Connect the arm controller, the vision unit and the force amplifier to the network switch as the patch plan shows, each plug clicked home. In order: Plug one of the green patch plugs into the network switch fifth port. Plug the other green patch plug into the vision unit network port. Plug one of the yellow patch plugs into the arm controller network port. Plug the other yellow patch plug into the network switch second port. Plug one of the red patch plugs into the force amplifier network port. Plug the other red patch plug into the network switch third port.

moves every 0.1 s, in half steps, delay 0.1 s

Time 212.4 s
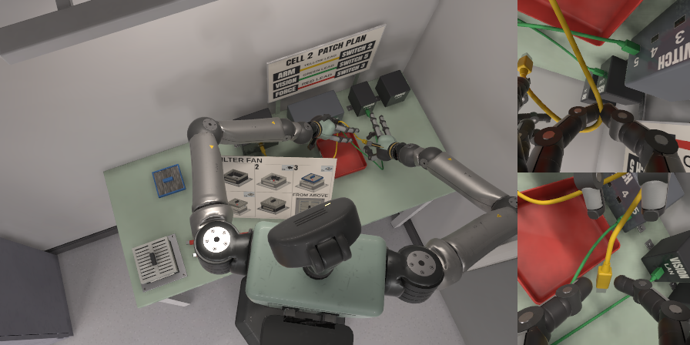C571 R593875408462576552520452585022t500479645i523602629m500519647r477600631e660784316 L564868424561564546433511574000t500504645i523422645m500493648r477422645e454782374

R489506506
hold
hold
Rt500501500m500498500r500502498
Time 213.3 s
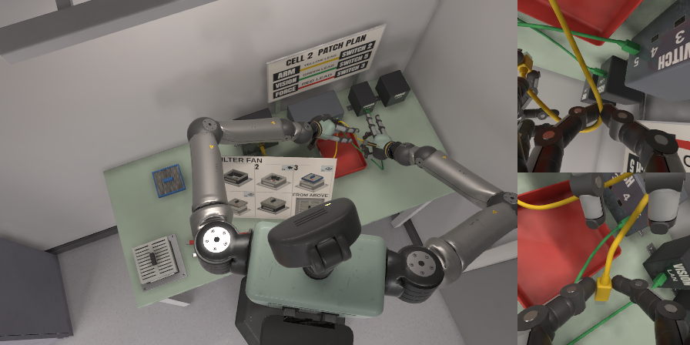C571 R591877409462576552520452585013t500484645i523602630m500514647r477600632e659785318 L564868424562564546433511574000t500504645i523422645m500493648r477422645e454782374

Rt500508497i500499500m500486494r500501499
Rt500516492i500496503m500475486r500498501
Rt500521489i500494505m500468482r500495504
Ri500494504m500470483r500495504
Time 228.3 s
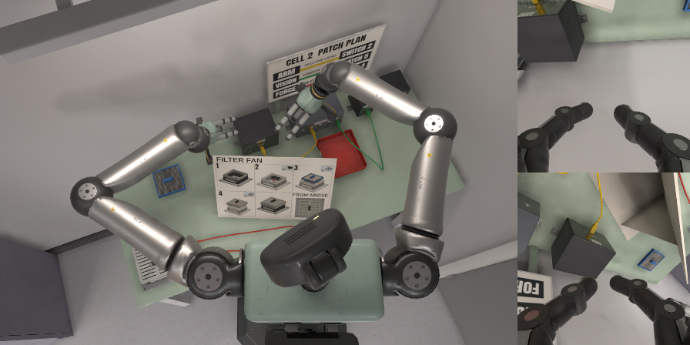C571 R516825409457589490458469415012t500484645i523600631m500514647r477603629e598742359 L442830395494585552402505481020t500519644i523402633m500482647r477402633e390753311

B476497569
B475497574
B474497577
B472496580
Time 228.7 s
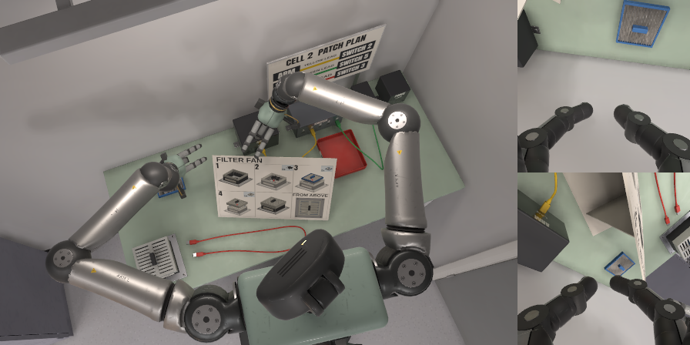C571 R484825392460589480478469407012t500484645i523600631m500514647r477603629e575742362 L415830362483585549409505459020t500519644i523402633m500482647r477402633e383753268

B472496579
B473496579
B474497577
B474497574
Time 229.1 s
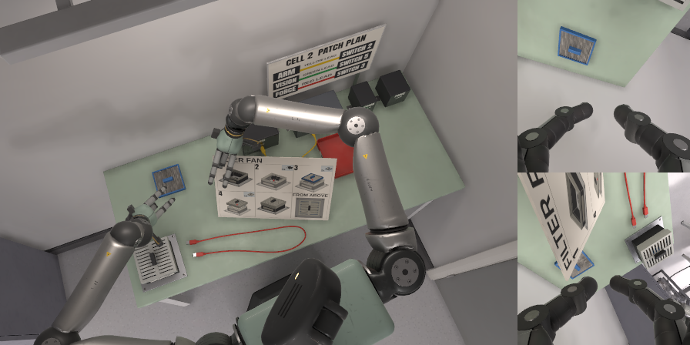C571 R456825366466590471500470405012t500484645i523600631m500514647r477603629e551742359 L396830320472585544421505439020t500519644i523402633m500482647r477402633e387753223

B475497571
B477497565
B480498558
B483498551
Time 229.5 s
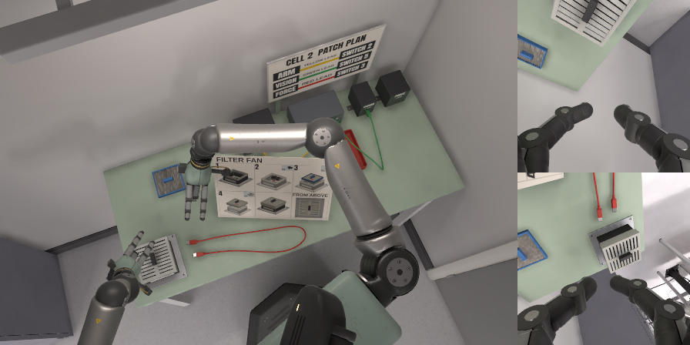C571 R437825340473590465519470407012t500484645i523600631m500514647r477603629e532742352 L388830283464585537435505424020t500519644i523402633m500482647r477402633e399753185

B486498543
R503500503 B488499534
B491499525
B495500515
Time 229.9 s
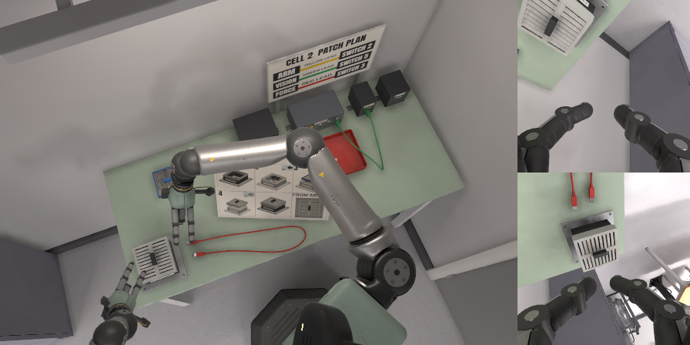C571 R429825325477590462529469409012t500484645i523600631m500514647r477603629e522742347 L386830263460585533444505418020t500519644i523402633m500482647r477402633e408753167

hold
hold
R502504501 B500500500
R505520498504500502500t500496500m500504500
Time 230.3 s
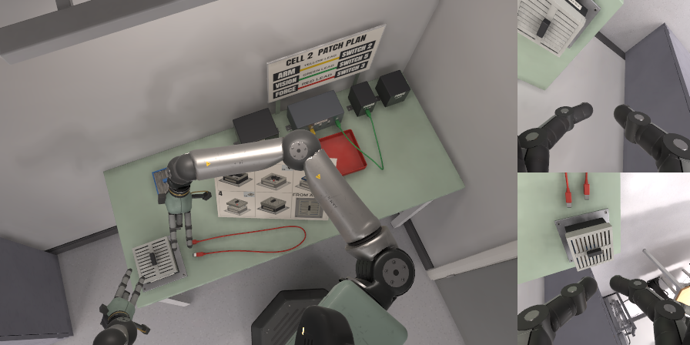C571 R428825324477590462530469410012t500484645i523600631m500514647r477603629e521742346 L386831261460586532444505417020t500519644i523402633m500482647r477402633e409753165

R507540494505502502500t500495500m500505500
R507562494509502504500
R506580496512502503500
R506592496512502503500
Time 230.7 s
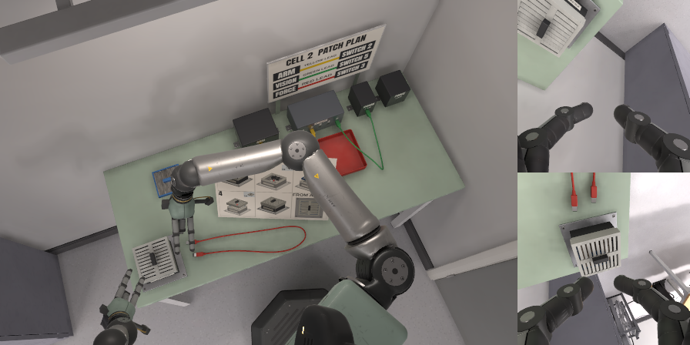C571 R429838323475591468530476408021t500480645i523600631m500518647r477603629e520748347 L386830261459585533444505417020t500519644i523402633m500482647r477402633e409753165

R504596495513504506500
R505596493513504506500e485546495
R508596492514502504500
R507592494514502504500
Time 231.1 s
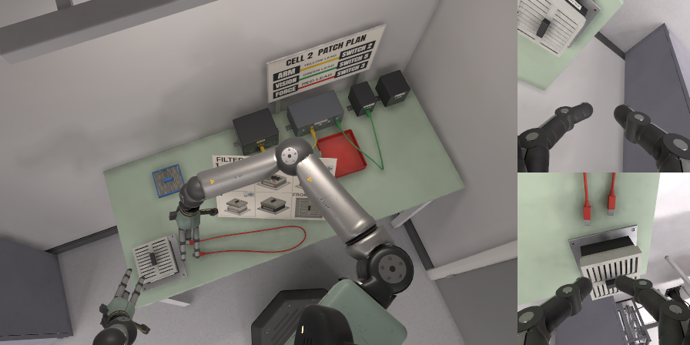C571 R429860322472593477528486405021t500480645i523600631m500519647r477603629e517758346 L386830261459585532444505417020t500519644i523402633m500482647r477402633e409753165

R507590494513504506500
R505586493513504506500
R506582496511502505500
R505578498511502505500
